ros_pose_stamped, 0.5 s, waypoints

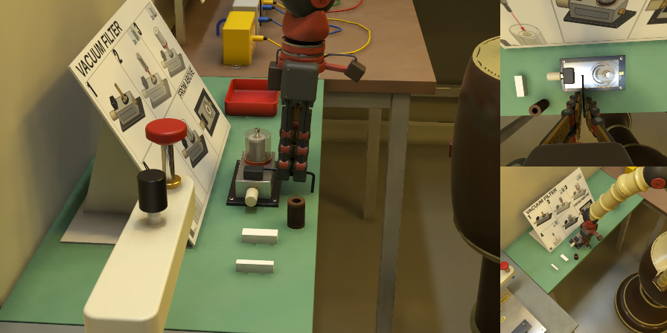R 409 346 44, 6 5 -100, 24 -97 -3, 8. Camera 76 1458 616, 31 -84 -44, -94 -33 -1
pose: {position: {x: 0.4087, y: 0.3463, z: 0.0438}, orientation: {x: -0.992, y: -0.120, z: -0.032, w: 0.020}}
gripper: {position: 0.0080}

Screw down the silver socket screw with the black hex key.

pose: {position: {x: 0.4088, y: 0.3470, z: 0.0430}, orientation: {x: -0.992, y: -0.120, z: -0.036, w: 0.021}}
gripper: {position: 0.0000}
